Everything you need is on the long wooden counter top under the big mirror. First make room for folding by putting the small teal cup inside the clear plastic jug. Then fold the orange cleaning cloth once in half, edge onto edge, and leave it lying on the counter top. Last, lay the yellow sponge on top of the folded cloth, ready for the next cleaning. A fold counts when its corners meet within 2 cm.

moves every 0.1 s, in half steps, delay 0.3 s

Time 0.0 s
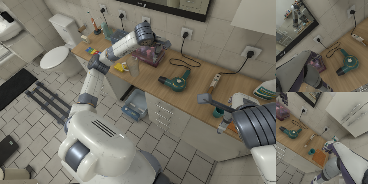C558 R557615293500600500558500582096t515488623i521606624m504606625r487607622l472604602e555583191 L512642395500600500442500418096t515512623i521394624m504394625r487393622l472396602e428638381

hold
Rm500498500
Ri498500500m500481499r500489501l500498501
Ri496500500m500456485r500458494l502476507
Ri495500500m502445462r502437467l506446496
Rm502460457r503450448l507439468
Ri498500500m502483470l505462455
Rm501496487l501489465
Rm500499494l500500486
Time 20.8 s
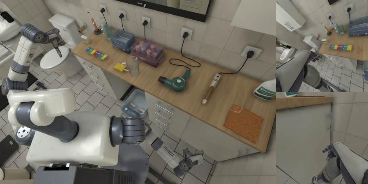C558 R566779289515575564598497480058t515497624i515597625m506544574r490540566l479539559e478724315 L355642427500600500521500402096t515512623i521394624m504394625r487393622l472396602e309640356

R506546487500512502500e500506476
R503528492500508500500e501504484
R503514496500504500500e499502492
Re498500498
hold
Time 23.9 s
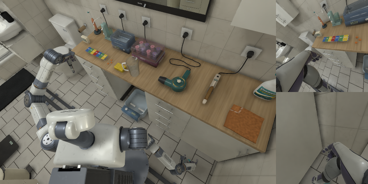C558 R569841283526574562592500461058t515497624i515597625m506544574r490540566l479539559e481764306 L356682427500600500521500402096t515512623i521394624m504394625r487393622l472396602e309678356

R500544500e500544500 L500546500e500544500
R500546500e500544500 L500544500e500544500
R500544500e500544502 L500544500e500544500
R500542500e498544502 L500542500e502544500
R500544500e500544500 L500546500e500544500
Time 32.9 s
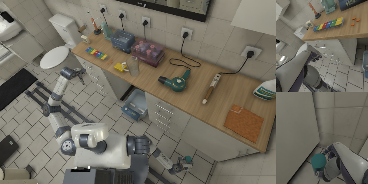C558 R569869283528575560590500457032t514514624i515577625m506545563r490543556l478541551e475805312 L356719427500600500521500402096t515512623i521394624m504394625r487393622l472396602e310719357

R502454500e500454500 L500454500e500454500
R502456500e500456500 L500456500e500454500
R500454500e500456502 L500454500e502456500
R500456500e500456502 L500456500e500456500
R500456500e500456500 L500456500e500456500
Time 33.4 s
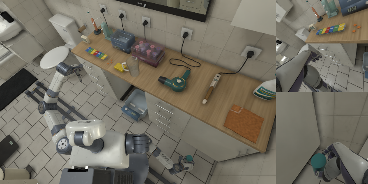C558 R569858283528575560590500457032t514514624i515577625m506545563r490543556l478541551e475794311 L356708427500600500521500402096t515512623i521394624m504394625r487393622l472396602e310707357

R500458500e500456500 L500458500e500456500
R500458500e500456500 L500458500e500458500
R500458500e500456500 L500458500e500458500
R500454500e498456500 L500454500e500456500
R500454500e498456500 L500454500e500454500
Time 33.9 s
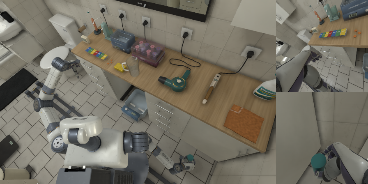C558 R569847283528575560590500457032t514514624i515577625m506545563r490543556l478541551e475783312 L356696427500600500521500402096t515512623i521394624m504394625r487393622l472396602e310696357

R500456500e500456500 L500456500e500456500
R500458500e500456500 L500460500e500458500
R500458500e500456500 L500460500e500458500
R500454500e500456500 L500456500e500454500
R500456500e500456500 L500456500e500454500
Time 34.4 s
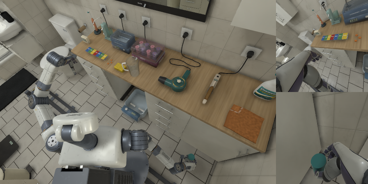C558 R569836283528575560590500457032t514514624i515577625m506545563r490543556l478541551e475772312 L356685427500600500521500402096t515512623i521394624m504394625r487393622l472396602e310685357

R500458500e500456500 L500458500e500456500
R500456500e500456500 L500456500e500456500
R500454498e500456500 L500454500e502456500
R500456500e500456500 L498456500e500456500
R500458500e500456500 L500458500e500456500
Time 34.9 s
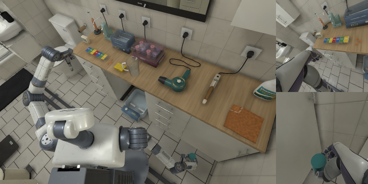C558 R569825283528574560590500457032t514514624i515577625m506545563r490543556l478541551e475761312 L356675427500600500521500402096t515512623i521394624m504394625r487393622l472396602e310674357

R500458500e500456500 L500458500e500458500
R500454500e500456500 L500454500e502456500
R500456500e500456500 L500456500e500456500
R500458500e500456500 L500458500e500456500
R500456500e500456500 L500456500e500456500
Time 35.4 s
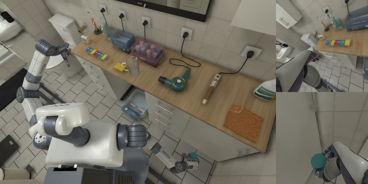C558 R569814283528575560590500457032t514514624i515577625m506545563r490543556l478541551e475750311 L356663427500600500521500402096t515512623i521394624m504394625r487393622l472396602e310663357

R500454500e500456500 L500456500e500456500
R500454500e500456500 L500456500e500456500
R500456500e500456500 L500456500e500456500
R500460500e500456500 L500458500e500456500
R500464500e502456498 L500464500e498460500
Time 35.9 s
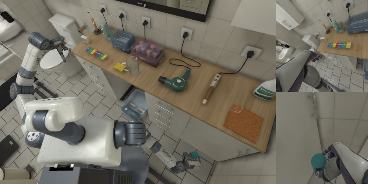C558 R569803283528574560590500457032t514514624i515577625m506545563r490543556l478541551e475738312 L356652427500600500521500402096t515512623i521394624m504394625r487393622l472396602e310652357

R500472500e503460496 L500472500e496466497
R500478500e502472498 L500480500e498476498
R498486500e500484500 L498486500e500484500
hold
R500496500
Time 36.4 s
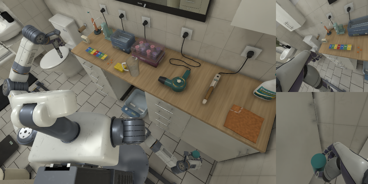C558 R569794283528574560590500457032t514514624i515577625m506545563r490543556l478541551e476727311 L356643427500600500521500402096t515512623i521394624m504394625r487393622l472396602e309641356

L500498500
hold
hold
hold
R502484502496496499500e506496511
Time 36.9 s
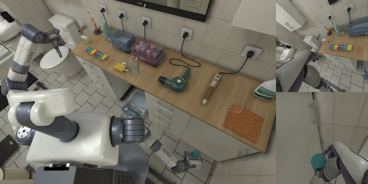C558 R569792283528574560590500457032t514514624i515577625m506545563r490543556l478541551e476725311 L355642427500600500521500402096t515512623i521394624m504394625r487393622l472396602e309640356

R501468504494490499500e513494520
R503448507490484500500t502515498e507494519
R505432509488478500500e500498512
R506414511484472499500e502498511
R508404513482468499500e504498503
R508398515480468499500e507500497
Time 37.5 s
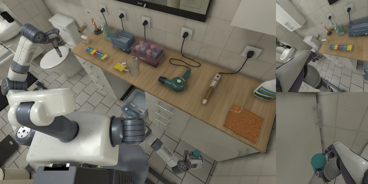C558 R569787284525577559593498463032t514514624i515577625m506545563r490543556l478541551e477725314 L356642427500600500521500402096t515512623i521394624m504394625r487393622l472396602e309640356

R508396515480466499500e515500494
R508398515480466499500e521504485
R508396513480466499500e525506474
R506396515482466501500e528508466
R508396515482466501500e537506462
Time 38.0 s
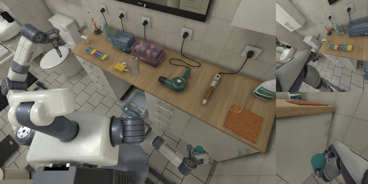C558 R570763287511586550599493489032t515514624i515577625m506545563r490543556l478541551e478724315 L356642427500600500521500402096t515512623i521394624m504394625r487393622l472396602e309640356

R507398517480466499500e545504459
R509400520480468499500e546504445
R510408524478470496500
R511414530477470494500
R514422537475472492500
